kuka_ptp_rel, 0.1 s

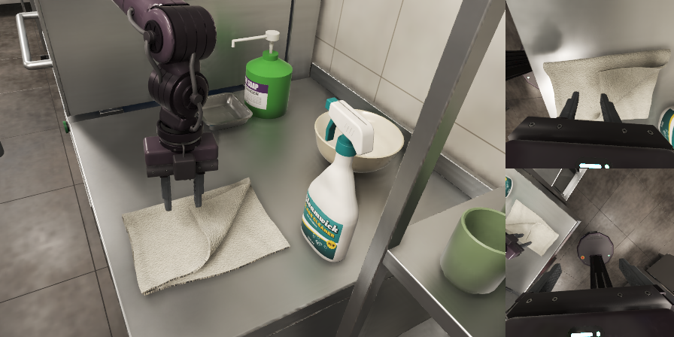R joints 152 8 -104 113 -55 53 -154, 303 55 360, 0 0 -100, 0 -100 0, 110. L joints 33 92 -50 122 -72 -5 62, 329 378 72, 0 -7 -100, 83 55 -3, 40. Torso joints 813. Camera 566 -62 547, -20 75 -63, 95 30 6

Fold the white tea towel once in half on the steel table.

L: PTP_REL {A1 -0.16, A2 0.53, A3 0.01, A4 -0.77, A5 -0.06, A6 0.07, A7 -4.06}
